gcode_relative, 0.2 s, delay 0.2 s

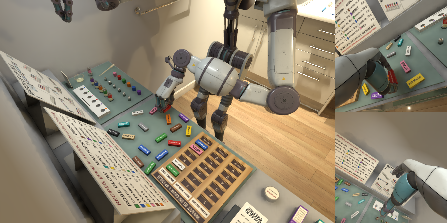R 697 -122 547, 0 0 -100, 100 0 0, 119, tips 21 -13 152, 30 130 154, 6 130 155. L 506 22 61, 0 0 -100, -100 -9 0, 32, tips 21 -22 153, 21 -95 154, 9 -54 85. Camera 1001 579 782, -47 -52 -71, -71 70 -4

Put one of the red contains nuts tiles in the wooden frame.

T2 G91 G1 X1.2 Y46.9 Z5.1 A0.1 B0.2 C-17.2 S17.8
T2 M100 (middle) 0.0 -0.1 -2.6
